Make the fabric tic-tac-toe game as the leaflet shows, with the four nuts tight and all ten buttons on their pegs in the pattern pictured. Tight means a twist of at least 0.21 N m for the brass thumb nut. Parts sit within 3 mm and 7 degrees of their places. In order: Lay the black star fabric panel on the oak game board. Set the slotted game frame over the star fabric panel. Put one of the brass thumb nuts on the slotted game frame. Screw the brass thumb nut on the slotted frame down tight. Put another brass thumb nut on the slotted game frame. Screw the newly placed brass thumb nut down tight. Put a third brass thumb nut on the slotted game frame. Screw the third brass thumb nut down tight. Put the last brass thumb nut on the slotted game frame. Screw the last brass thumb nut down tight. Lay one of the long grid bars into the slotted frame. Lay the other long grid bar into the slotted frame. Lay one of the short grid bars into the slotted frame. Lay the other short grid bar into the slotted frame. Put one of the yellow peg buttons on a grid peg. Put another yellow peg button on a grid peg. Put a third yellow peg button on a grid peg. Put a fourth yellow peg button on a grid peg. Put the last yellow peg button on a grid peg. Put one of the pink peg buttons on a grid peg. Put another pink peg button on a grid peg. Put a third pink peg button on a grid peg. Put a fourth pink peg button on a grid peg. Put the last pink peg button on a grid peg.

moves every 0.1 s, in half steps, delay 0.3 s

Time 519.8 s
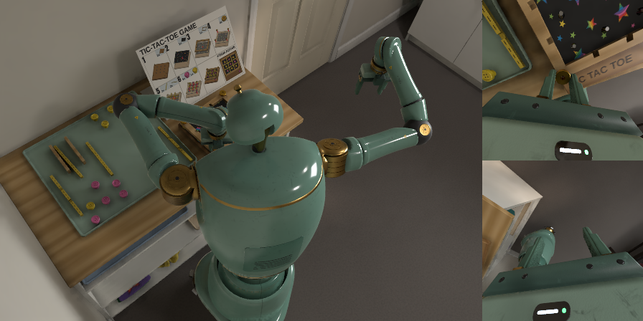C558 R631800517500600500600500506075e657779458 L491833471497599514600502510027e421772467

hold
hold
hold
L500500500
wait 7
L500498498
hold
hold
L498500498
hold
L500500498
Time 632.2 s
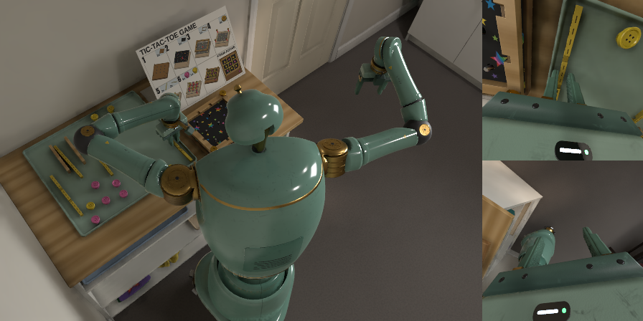C558 R631800517500600500600500506075e657779458 L451843483500600500426500432017e395777438

L502508498
hold
L500500500
hold
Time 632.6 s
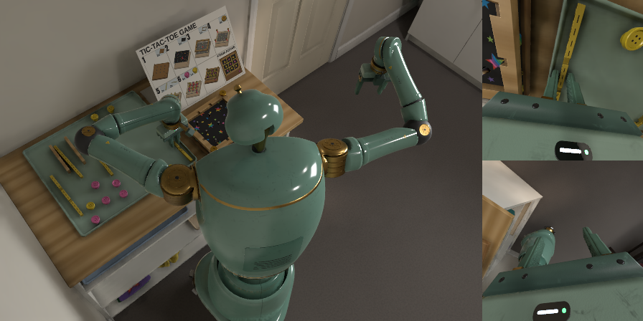C558 R631800517500600500600500506075e657779458 L451845483500600500426500432017e395778439

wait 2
L500500498500500502494
hold
L500498500500500500497
hold
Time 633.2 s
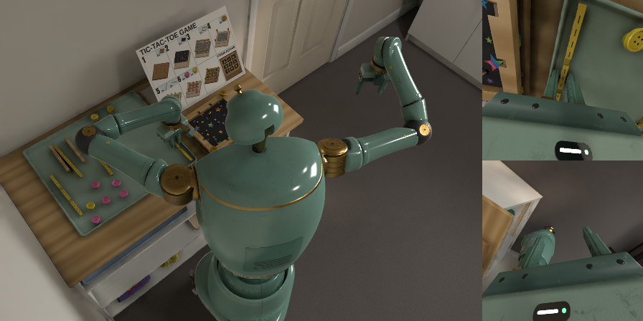C558 R631800517500600500600500506075e657779458 L451846483500600500427500432017e396779439

L500500498502500500497
L500500498
L500500498500500500500
hold
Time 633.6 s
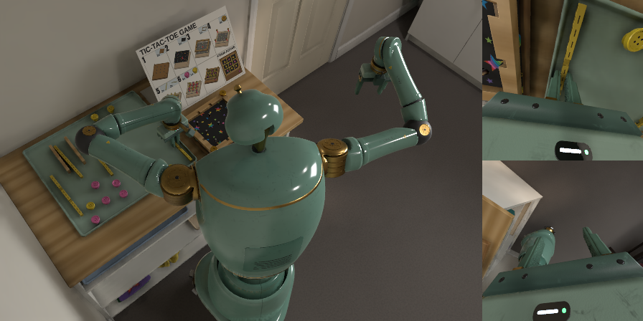C558 R631800517500600500600500506075e657779458 L451846483500600500427500432009e396779439

hold
L500498500
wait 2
L500490498
L500482498
L500474500
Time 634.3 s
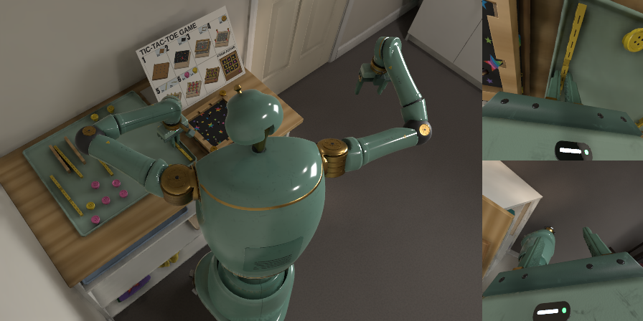C558 R631800517500600500600500506075e657779458 L451846483500600500427500432009e396779439

L500468500500498500500
L500458500500496500500
L500450498500494500500
L506450501500490500500
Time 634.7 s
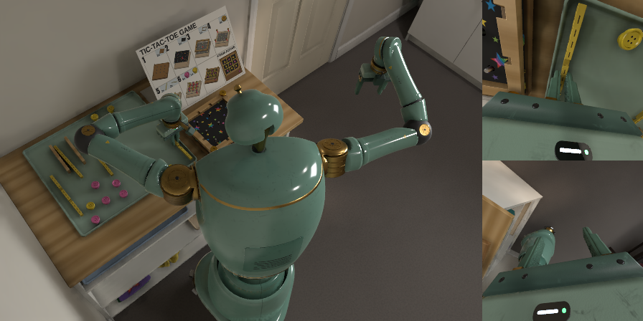C558 R631800517500600500600500506075e657779458 L452842483500600500427500432009e396777439

L511458505500488500500
L515472510500482500500
L515484512500474500500
L518492514498468500500
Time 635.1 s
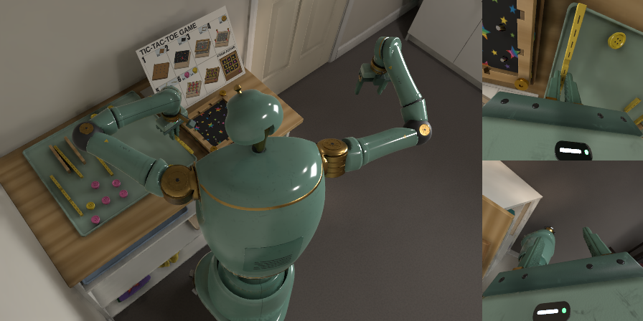C558 R631800517500600500600500506075e657779458 L452832484500600501431500428009e396772438

L524494517500466500500
L528496519500466500500
L528496521500464500500
L528498519500464500500
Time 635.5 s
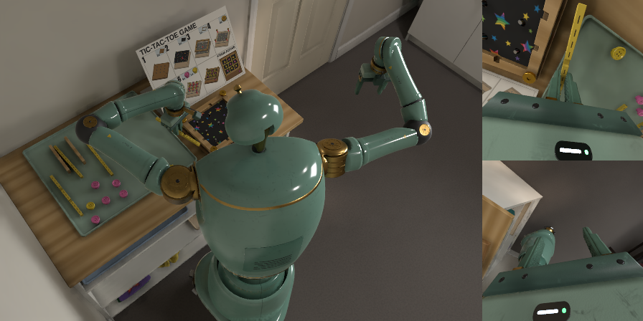C558 R631800517500600500600500506075e657779458 L456829486500600500446500416009e398768442

L530500520502466500500
L530500520502466498500
L530498522500464498500e527480525
L528498519500464500500
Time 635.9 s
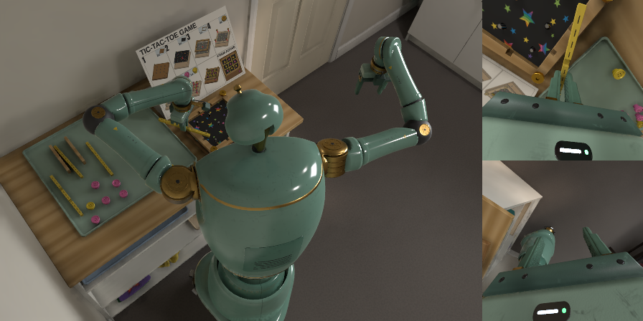C558 R631800517500600500600500506075e657779458 L462829491499600500470500405009e403765448

L528498519500466500500
L528498519500466500500
L530498522500464500500
L531498524502464500500
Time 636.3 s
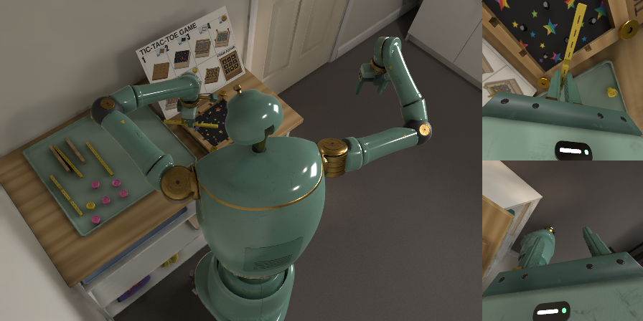C558 R631800517500600500600500506075e657779458 L468829496499600500495500400009e409761454

L533500524502466500500
L531498524500466500500
L532498522500466500500
L532498522500466498500
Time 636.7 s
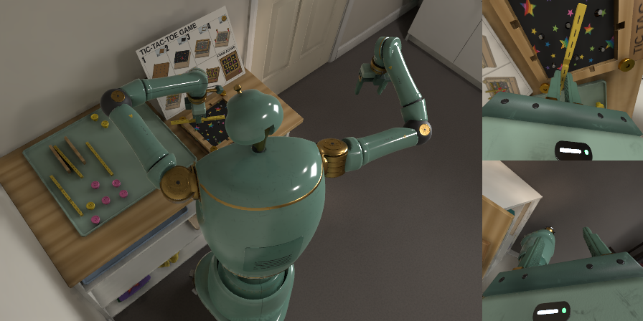C558 R631800517500600500600500506075e657779458 L474829501499600500521500402009e416758460

L532500520502466500500
L532502520502466500500
L530502520500468500500
L524502517500474500500
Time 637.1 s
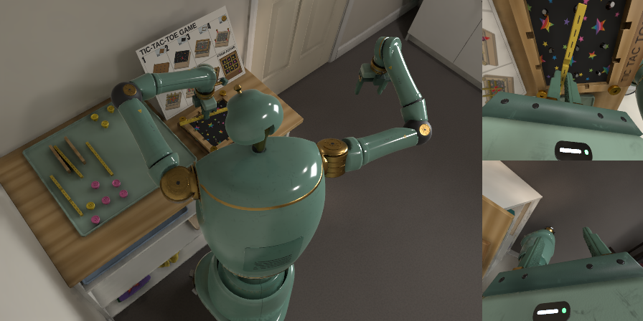C558 R631800517500600500600500506075e657779458 L481829506500600499545500411009e423756465

L519504512500478500500
L513506508500484498500
L507508505500490498500
L504512504
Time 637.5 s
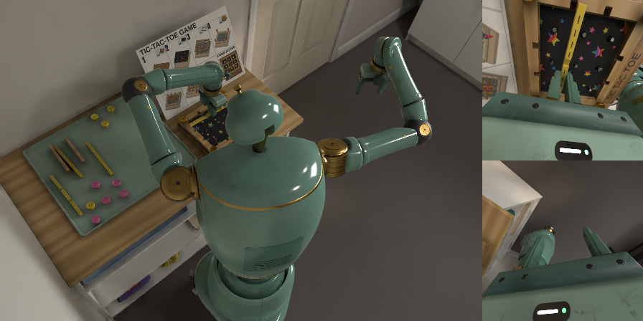C558 R631800517500600500600500506075e657779458 L487830510499600499563500423009e431754468

L504514502
L502514500502500500500
L498514500
L498516500
